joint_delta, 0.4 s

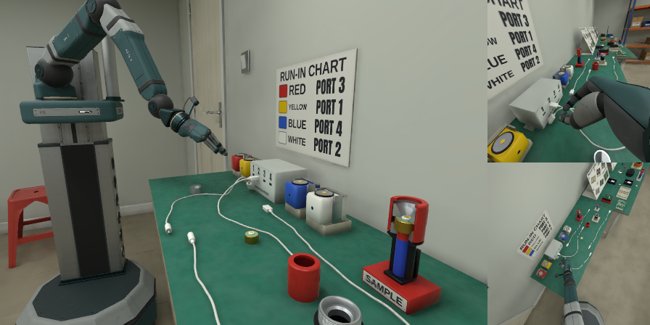R joints -48 54 98 -28 59, 491 534 925, -6 71 -70, 100 8 0, 0, tips 15 36 124, 16 58 125, 7 43 74. Torso joints 707. Base. Camera 1272 363 1060, -94 28 -21, 29 96 -1

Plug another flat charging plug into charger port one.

R535595429459516506t500495500i499505500m500500500 B500500500
